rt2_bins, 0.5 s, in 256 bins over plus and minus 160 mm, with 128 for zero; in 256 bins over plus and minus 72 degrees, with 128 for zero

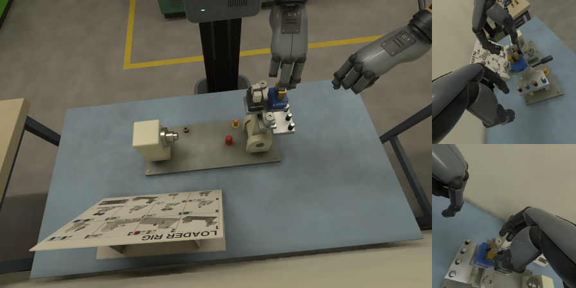R 560 95 364, 0 2 -100, 98 -18 0, 39, tips 16 19 123, 26 75 125, 6 74 125, -13 41 67. L 591 243 344, 0 0 -100, -26 97 0, 19, tips 16 -22 124, 26 -71 125, 6 -44 75, -13 -40 66. Base. Camera 882 -75 752, -40 -1 -92, 10 99 -5

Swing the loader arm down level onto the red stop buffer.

0 103 126 137 132 121 108 150 128 128 128 128 128 128 128 128 128 128 128 128 128 128 128 128 128 128 204 128 128 128 128 128 128 128 128 128 128 128 128 128 128 128
